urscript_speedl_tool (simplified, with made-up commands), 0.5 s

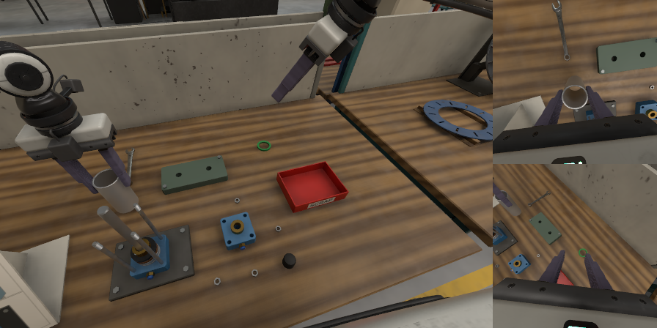R 89 234 446, -42 87 27, 55 0 84, 50. L -314 378 281, 0 100 0, 96 0 29, 56. Base. Camera 495, 0 74 67, 100 0 0

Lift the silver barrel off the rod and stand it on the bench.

right: speedl(in_tool([0.000, 0.000, 0.000, 0.00, 0.00, 0.00]), a=5)
right: rq_move(155)
left: speedl(in_tool([-0.002, 0.001, 0.048, 0.00, 0.00, 0.00]), a=5)
left: rq_move(176)
set_base([0.000, 0.000, 0.000])
